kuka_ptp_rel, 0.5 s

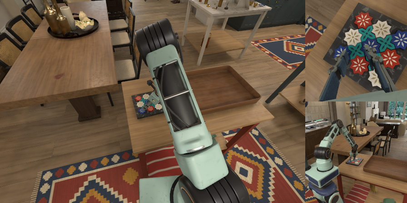R joints -20 54 -24 106 91 40 48, 573 121 51, 27 40 -87, 84 -54 1, 44. Torso joints 429. Base. Camera -3 129 762, 64 -5 -76, -8 -100 0

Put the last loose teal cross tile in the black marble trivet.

PTP_REL {A1 -0.44, A2 -1.93, A3 -0.58, A4 0.85, A5 -1.47, A6 -0.03, A7 1.86}
GRIP(46.3)
